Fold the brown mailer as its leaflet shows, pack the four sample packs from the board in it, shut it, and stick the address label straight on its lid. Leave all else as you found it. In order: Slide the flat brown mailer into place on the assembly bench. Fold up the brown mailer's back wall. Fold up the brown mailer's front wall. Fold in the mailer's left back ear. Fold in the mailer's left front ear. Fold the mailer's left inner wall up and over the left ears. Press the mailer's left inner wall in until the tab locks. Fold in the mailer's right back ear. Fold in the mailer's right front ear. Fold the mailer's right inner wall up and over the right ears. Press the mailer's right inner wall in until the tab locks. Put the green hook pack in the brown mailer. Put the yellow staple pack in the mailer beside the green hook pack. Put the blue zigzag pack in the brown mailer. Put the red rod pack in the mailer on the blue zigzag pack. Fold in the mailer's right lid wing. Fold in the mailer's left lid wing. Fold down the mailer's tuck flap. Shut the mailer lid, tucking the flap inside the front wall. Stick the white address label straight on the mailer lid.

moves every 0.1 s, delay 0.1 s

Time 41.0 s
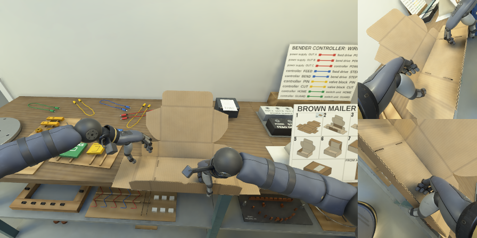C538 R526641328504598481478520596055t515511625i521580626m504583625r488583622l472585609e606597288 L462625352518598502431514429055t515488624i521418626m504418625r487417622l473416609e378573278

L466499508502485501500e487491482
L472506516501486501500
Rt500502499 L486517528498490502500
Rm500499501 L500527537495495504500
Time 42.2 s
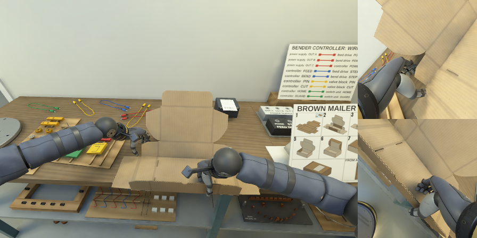C538 R525641328504598481478519596054t515513624i521580625m504582625r488583622l472585609e605597288 L461639372509600499453503412055t515488624i521418626m504418625r487417622l473416609e393578293

hold
hold
Rt500501500 L501502503
Ri499512499m500499500 L501503504
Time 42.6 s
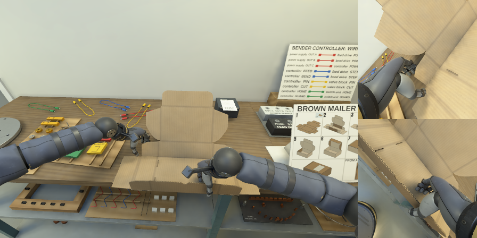C538 R525641328504598481478520596055t515511625i521581625m504582625r488583622l472585609e605597288 L461639372509600499452503412055t515488624i521418626m504418625r487417622l473416609e393578293

Rt500501499 L502503503
Ri499513499
hold
Ri500513500
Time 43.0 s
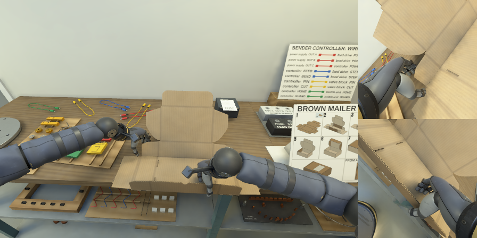C538 R525641328504598481478520596055t515512624i521581625m504582625r488583622l472585609e606597288 L461639372509600499452503412055t515488624i521418626m504418625r487417622l473416609e393579293

hold
Rm500499501 L499501498500501500500
L497500485504502498500e484498486
L496497473507503496500e474497476
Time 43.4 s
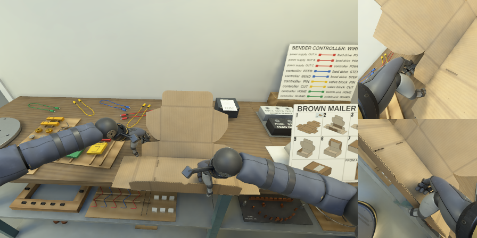C538 R525642328504598481478520596055t515512624i521581625m504582625r488583622l472585609e605597288 L461639369510599501451506413055t515488624i521418626m504418625r487417622l473416609e390578290

Ri500514500 L500492469507504495500
Rt499501501i500514501 L507491470505506496500
L516491475503506498500i501501500
L523494480502505499500
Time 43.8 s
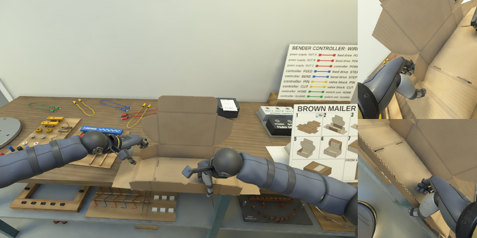C538 R526641328504598481478519596055t515511625i521581626m504581626r488583622l472585609e606597288 L465634355516598510445517418055t515488624i521418626m504418625r487417622l473416609e382578282

L529498485
Rt499502500m500501500 L533502491
L534507498499497500500
Ri500514499 L533511504499493500500
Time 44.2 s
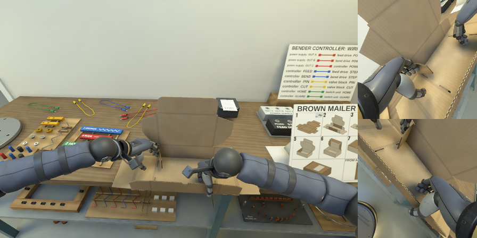C538 R526641328504598481478519596055t515512625i521582626m504582626r488583622l472585609e606597288 L477635351517598510446518418054t515488624i521419626m504418625r487417622l473416609e387583286

L530513510500489500500
Rt500501500 L524512513500489500500
L513508509500493500500
Rm500500499 L504504504500498500500
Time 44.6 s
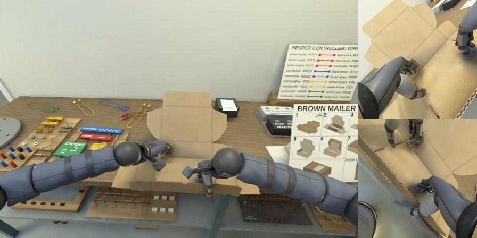C538 R525641328504598481478519596055t515512625i521582626m504582626r488583622l472585609e605597288 L487639354515598512458518411054t515488624i521419626m504419625r487417622l473416609e396590291

Rt500501499 Le500497501
Li499499500
hold
Rm500500501
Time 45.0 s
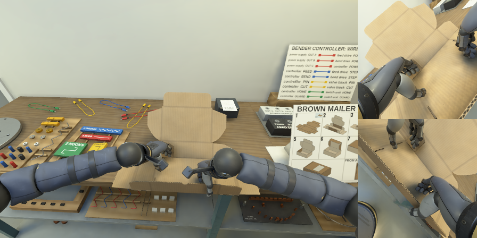C538 R525642328504598481478519596054t515513624i521582625m504582625r488583622l472585609e606597288 L487639354515598512457518411054t515488624i521419625m504418625r487417622l473416609e396590291

hold
Ri501514499 L499502503
Rt500500501 L499503503i500499500
hold
Rt500500501 L500502502
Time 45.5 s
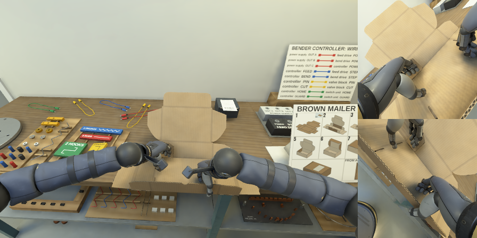C538 R526642328504598481478519596055t515512624i521582625m504582625r488583622l472585609e606597288 L486640354515598512457518411055t515488624i521418625m504418625r487417622l473416609e396590291

Rm499500500
Rt500501500i500514500 L500501502i501499500
L489493500501504500500
L473482496502510499500
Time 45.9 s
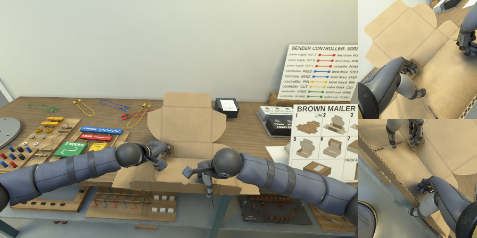C538 R525642328504598481478520596056t515511625i521582625m504582625r488583622l472585609e605597288 L484638354515598513455518412055t515488624i521418625m504418625r487417622l473416609e394588290

L461482497502511498500
L456490500501507499500
L459497489504505500500i499500500
L465501472508504500500
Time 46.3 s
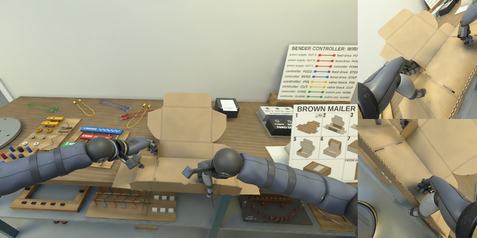C538 R525642328504598481478520596056t515511625i521581625m504582625r488583622l472585609e606597288 L465633348518597517444525421055t515488624i521418625m504418625r487417622l473416609e379580278

Rt499502499 L473503458510505499500i500501500
L483502453510507498500
L505501461508506496500
L527501474507504494500
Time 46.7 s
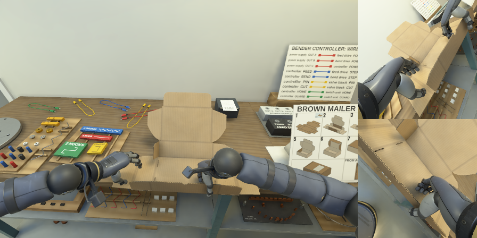C538 R526642328504598481478519596054t515513624i521582625m504582625r488583622l472585609e606597288 L462632331525592530440539430055t515488624i521418625m504418625r487417622l473416609e369579259

L527502487505503495500
L513502497
Rt500500501
hold
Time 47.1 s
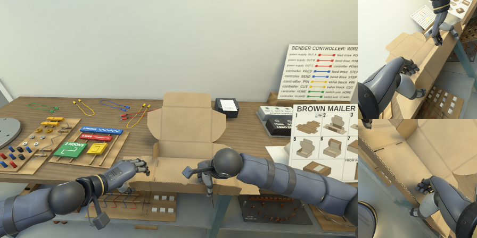C538 R526642328504598481478519596055t515512624i521582625m504582625r488583622l472585609e606597288 L467632328528590532440543433055t515488624i521418625m504418625r487417622l473416609e370584258

Rt500500501 L500501504
L501500514502500498500e502499506
L501499527505501496500e504503509
Rt500501500 L508499533504505496500
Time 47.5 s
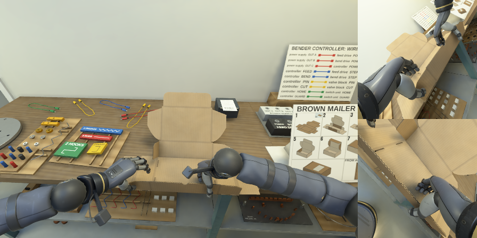C538 R526641328504598481478519596056t515511625i521582625m504582625r488583622l472585609e606597288 L468632335532588536440548436055t516488624i521418625m504418625r487417622l473416609e371584260

L517500532501508499500
L526501527498510502500
L532502520495511505500t499499500
L535502512494509507500
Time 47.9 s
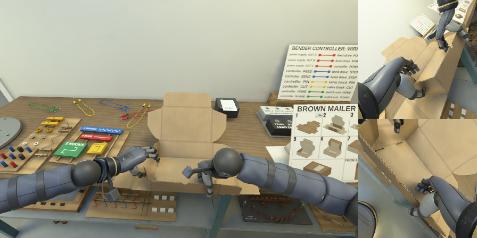C538 R526641328504598481478520596056t515512625i521582625m504582625r488583622l472585609e606597288 L478632343534590528431545443056t515489624i521418625m504418625r487417622l473416609e379579277

L536503505493505509500
L533503497491503509500
Rt500501499 L529503491488501508500t500498500e525482529
L521503490485500504500
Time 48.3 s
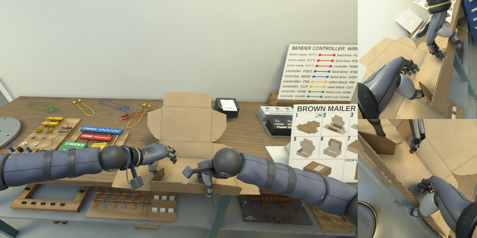C538 R526641328504598481478519596055t515512624i521582625m504582625r488583622l472585609e606597288 L493633340523597511423525442055t514489624i521418625m504418625r487417622l473416609e391571293

L513502491483500500500
Rt500501500 L506501495488500498500
L502500499t502499501
L500501501499500500500
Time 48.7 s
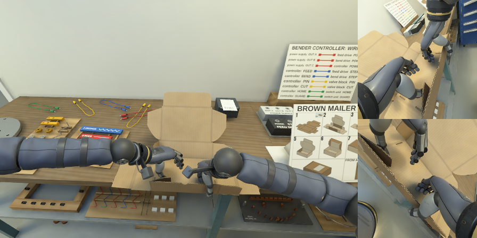C538 R526641328504598481478519596055t515512624i521582625m504582625r488583622l472585609e606597288 L496633337524597498423518439054t514487625i521418625m504418625r487417622l473416609e394565297

L500501502
Lt502500500
hold
Rt499501501
Lt502501500
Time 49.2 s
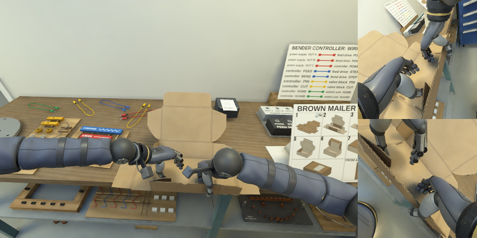C538 R526641328504598481478519596055t515512624i521582625m504582625r488583622l472585609e606597288 L496633337524597498423518439054t515487625i521418625m504418625r487417622l473416609e394565297

Ri500513499
hold
Lt501501499
hold
Rm501500500
Rt500503500 L501501502t500502500
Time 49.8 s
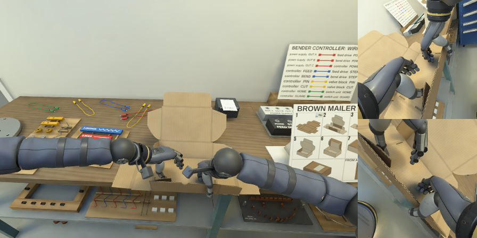C538 R526641328504598481478520596056t515511625i521582625m504582625r488583622l472585609e606597288 L496633337524597498423518439054t516487624i521418625m504418625r487417622l473416609e394565297

Ri500512500 Le497514496
Le495528492
Lt500501500e495532490
Le497534489
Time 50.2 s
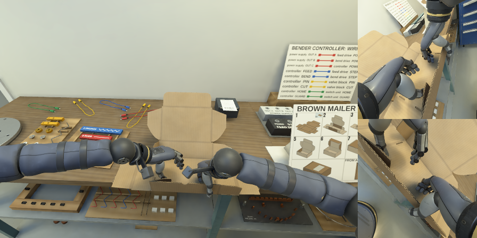C538 R526641328504598481478520596055t515512625i521582625m504582625r488583622l472585609e606597288 L496633337524597498423517439055t515489624i521418625m504418625r487417622l473416609e393575294

Ri500512501 Le499533489
Le501532489
Rt500502499 Le505533489
Le506533488
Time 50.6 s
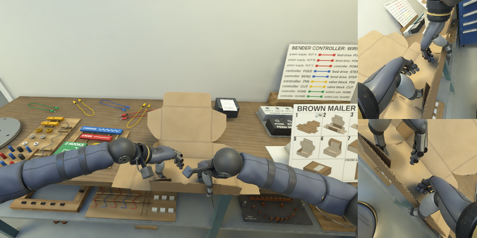C538 R525641328504598481478519596054t515512624i521582626m504582625r488583622l472585609e606597288 L496633337524597498423517439055t515489624i521418625m504418625r487417622l473416609e393590289

Lt500500501e508532488
Le511533487
Ri500513499 Le514533487
L501501502e516532487
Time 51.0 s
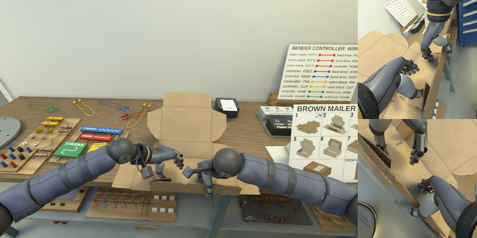C538 R526641328504598481478519596054t515513624i521581626m504582625r488583622l472585609e606597288 L496633337524597497423518439055t515489625i521418625m504418625r487417622l473416609e398604283

Rt500500501 Le519532487
Rt500499501 Le522531486
Le526530486
Lt501500499e529529486
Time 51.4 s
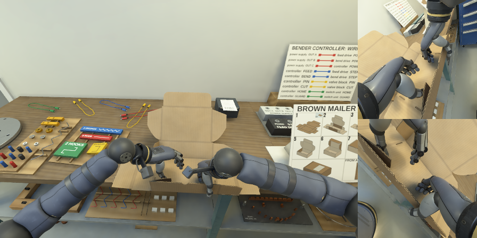C538 R526641328504598481478519596056t515511625i521582625m504582625r488583622l472585609e606597288 L496633337524597497423518439055t515489625i521418625m504418625r487417622l473416609e408618277

Le530527487
Lt501500499e521517491
hold
Rt499502500
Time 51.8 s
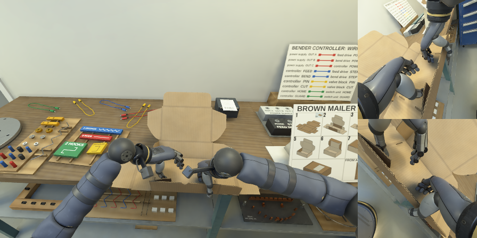C538 R525641328504598481478519596056t515511625i521582625m504582625r488583622l472585609e606597288 L496633337524597498423518439054t515488624i521418625m504418625r487417622l473416609e416625273

L500502502
hold
Rt500502500 L499501504500500499500t501501501
L492499510503501495500
Rt500502500 L484496515507502491500
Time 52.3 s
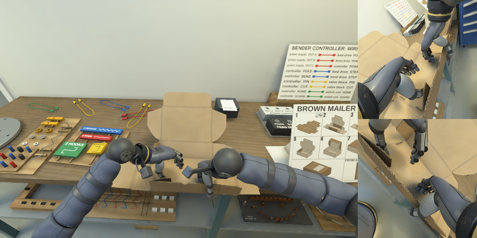C538 R525641328504598481478519596056t515511624i521582625m504582625r488583622l472585609e605597288 L493632339529596501423524441055t515488625i521418625m504418625r487417622l473416609e415625272

Rt500502500 L475494517508502489500
L469493515507502490500
Rt500502500 L464493510504501495500t499500500
L461493504501501497500
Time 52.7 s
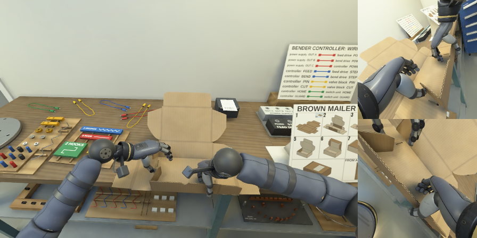C538 R526641328504598481478519596055t515512624i521582625m504582625r488583622l472585609e606597288 L482628344539592508425537445055t516489625i521418625m504418625r487417622l473416609e407624267

L458496496500504495500
L456500490501507492500e480497477
L455502489501508490500e485499477
L456503490500508490500e488498482
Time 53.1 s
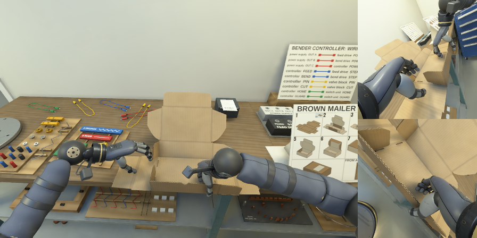C538 R526641328504598481478519596055t515512624i521582625m504582625r488583622l472585609e606597288 L460627339552585506426548453055t515489625i521418625m504418625r487417622l473416609e397622258

L457510493500508491500
L458518496500508492500
Rt500501500 L459524498499508493500
L464523500499507494500
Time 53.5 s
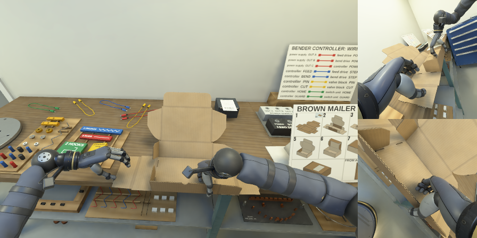C538 R526642328504598481478519596055t515512624i521582625m504582625r488583622l472585609e606597288 L444633337561579500427557461055t515489625i521418625m504418625r487417622l473416609e395622254

L480514501500505497500
L495506502
hold
L501502502499500500500
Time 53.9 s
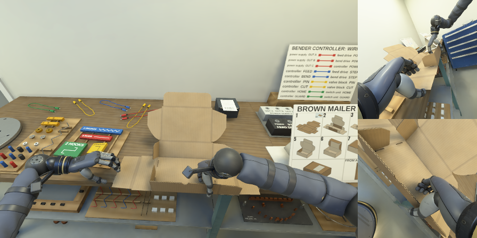C538 R525642328504598481478519596055t515512624i521582625m504582625r488583622l472585609e606597288 L438636336564577498427559465055t515489625i521418625m504418625r487417622l473416609e395621255

hold
Rt500501500 L501506502
Rt500500501 L502522502
Rt500500501 L507534502
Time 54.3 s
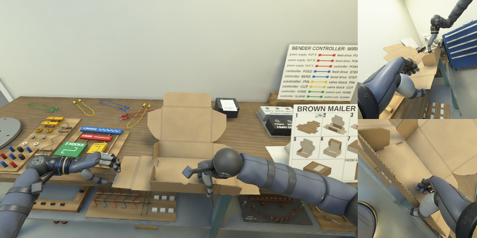C538 R526642328504598481478519596056t515511625i521582625m504582625r488583622l472585609e606597288 L439642336564577498428559464055t515489625i521418625m504418625r487417622l473416609e396622255

Rt500501500 L522524501
Rt500501499 L533505501499500501500
Ri500505500r500496500l500496500 L523486504497499501500
Rt500505500i500498500m500498500r500494500l500494500 L509475507495497501500
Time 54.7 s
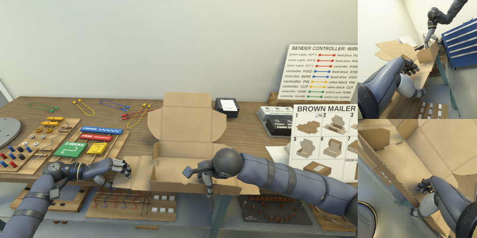C538 R525642328504598481478520596055t515512624i521582625m504582625r488582622l472584609e606597288 L449643336564577496427558463056t514489625i521418625m504418625r487417622l473416609e400625255

Rt500506500i500496500 L505473513492495502500t501499500
Rt500508500i500494500m500497500r500495500l500495500 L508476519490494502500
Rt501504500i500496500 L511480522489494503500
Rt501501500i500498500 L511483521490494503500t500498499
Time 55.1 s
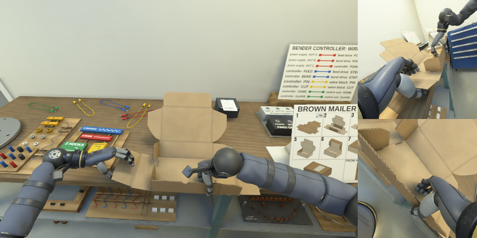C538 R526642328504598481479520596047t515516624i522579625m505578625r488575622l472576609e606597287 L452631343561579489429547448056t515489625i521418625m504418625r487417622l473416609e399621261

Rt500499500 L506490513
Rt500498500i499499501m499501500 L502498504499499500500
Rt500498500 Lt500498500
Ri499500501
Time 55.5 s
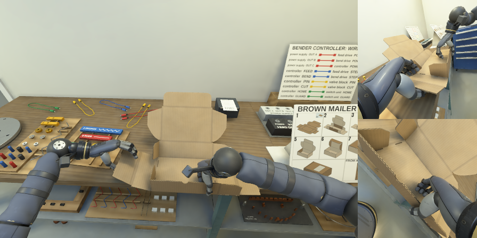C538 R526642329504598481479520596050t515514624i521579625m504579625r488574622l472576609e606597288 L453630345561579488430546445055t515488624i521418625m504418625r487417622l473416609e399620264

Rt500499500 L501500501
hold
L501500500
L501499500t500499501
hold
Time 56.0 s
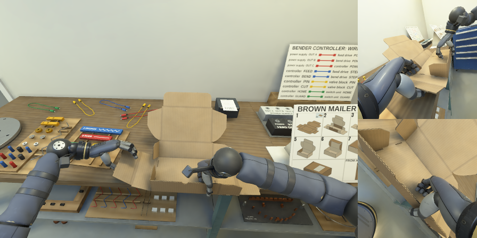C538 R525642328504598481478520596052t515512624i521579625m504579625r488574622l472576609e606597287 L453629345561579489430546445054t515488624i521418625m504418625r487417622l473416609e399620264

hold
L502500502498499501500t501500500i500499500m500499500r500499500l500499500
L504499508493496501500t501510500i500491500m500491500r500491500l500494499
L506497515487493501500t501521499i500482500m500482500r500483500l500488497
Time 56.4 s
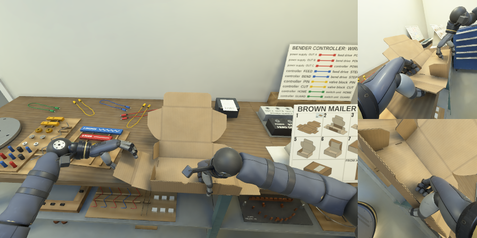C538 R526642329504598481479519596052t515512624i521579625m504579625r488574622l472576609e606597288 L454629346561578486431543441060t515491625i521416626m504416625r487415622l473414609e399620265

L507497519484491501500t501525497i500481500m500478500r500479500l500484494
L508497519484490501500t501523494l500488495
L508496518484490501500t501515494i500493498r500492499l500492496
L507496518484491501500t501506497
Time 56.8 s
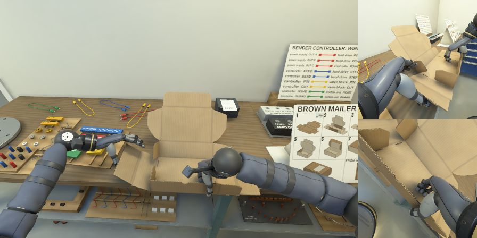C538 R525642329504598481478519596052t515512624i521579625m504579625r488574622l472576609e606597287 L457627354563574475442523422096t515522618i521396624m504394625r487394621l472397603e401616272

L506497518485491501500t502500500r500499500
L506498517485491500500t503495502
L506499515485491498500t504492503
L505501512485490497500t503491504
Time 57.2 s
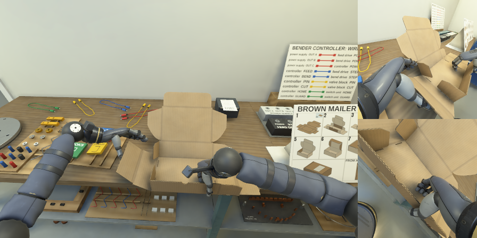C538 R525642328504598481478519596052t515512624i521579625m504579625r488574622l472576609e606597287 L460626361568566467454504411096t518518620i521394624m504394625r487393622l472396602e404613279

L504503511485490496500t501491503
L505504511486490494500t502491503
L505504510486490494500t502492502
L504504510485490495500t502494502
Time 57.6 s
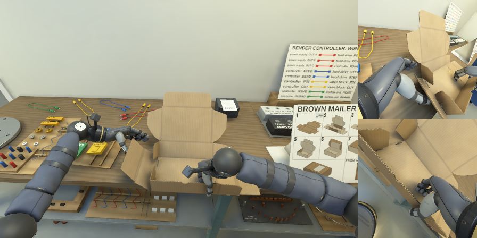C538 R525642328504598481478519596052t515512624i521579625m504579625r488574622l472576609e606597287 L461627364577553465465488407096t518511623i521394624m504394625r487393622l472396602e406613281

L504504510485490495500t500495501
L505504510486491494500t499498500
L506504510486491495500t499500499
L508504511485492496500
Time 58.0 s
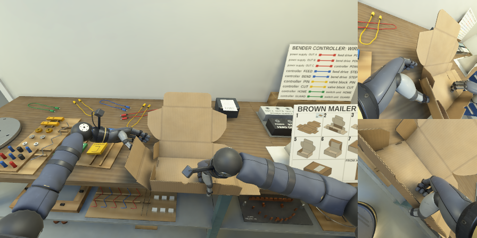C538 R526642328504598481478519596052t515512624i521579625m504579625r488574622l472576609e606597287 L464628369587537466478467408096t515508623i521394624m504394625r487393622l472396602e409613283

L515503511485499497500
L522502511485507499500t502499501
L527500511486511501500
L527499507488511502500t503498501
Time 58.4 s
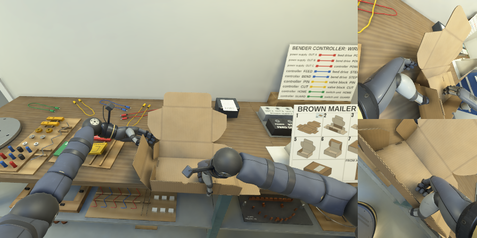C538 R526642328504598481478519596052t515512624i521579625m504579625r488574622l472576609e606597287 L472628372584527452470450419096t515510623i521394624m504394625r487393622l472396602e419605295

L519498494494505503500t503498500
L511498481500499505500e483518482
L505498472503496505500e471525469
L504497470504494505500t501501500
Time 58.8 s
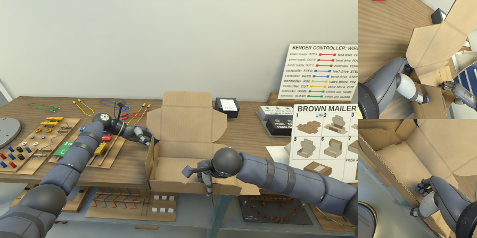C538 R526642328504598481479520596052t515512624i521578625m504579625r488574622l472576609e606597287 L478626363581532451473446420096t518508623i521394624m504394625r487393622l472396602e416608291

L506496476505490507500
L509496484505487509500
L510497491504485507500
L510499495503484504500t500500499
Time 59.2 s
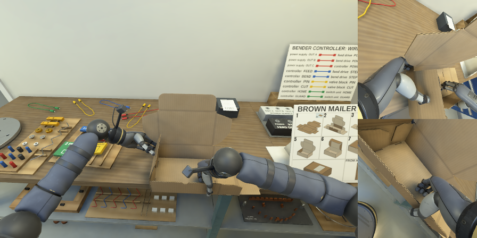C538 R526642328504598481478520596052t515512624i521578625m504579625r488574622l472576609e606597287 L480625358584543469494450414096t517508623i521394624m504393625r487393622l472396602e406614280

L509501497502483501500
L509503498502482499500t501500500
L509505498504482498500
L508507498506483499500i500501501
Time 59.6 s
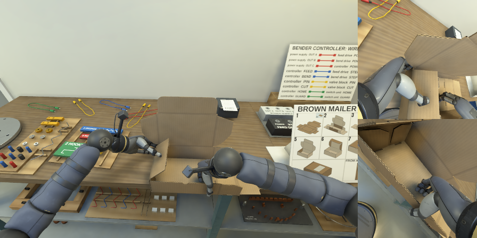C538 R526642328504598481478520596052t515512624i521578625m504579625r488574622l472576609e606597287 L483626357590544494517454413096t517510622i521393623m504394625r487392621l472396602e404619272

L507509498510486500500
L507510498513490502500i499503500
L505507499509495502500i499504501r500501500
hold
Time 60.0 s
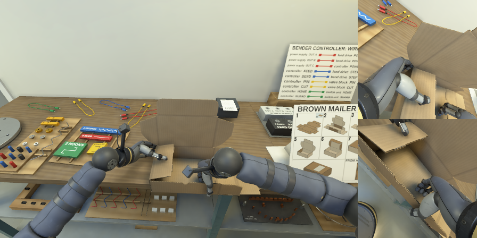C538 R526642329504598481478520596052t515512624i521578625m504579625r488574622l472576609e606597288 L484629357589544514530467411096t518509623i520396624m504394625r488393621l472396602e406625264

L502503502500499501500t498499500i500503501
Li501504501
Li501504501
Lt498499500i501505501
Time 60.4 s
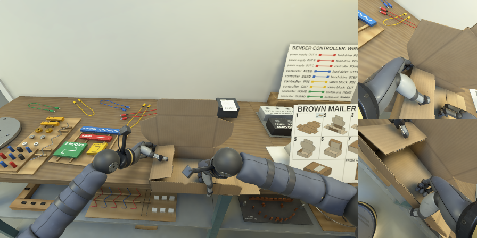C538 R526642328504598481478520596052t515512624i521578625m504579625r488574622l472576609e606597287 L484629357589544515531467411096t518509622i521399625m504394625r488393621l472396602e406625264

Lt497499500i500506502
Li500506502
Li500505502
Lt496498500i501503500
L502501501i501502500
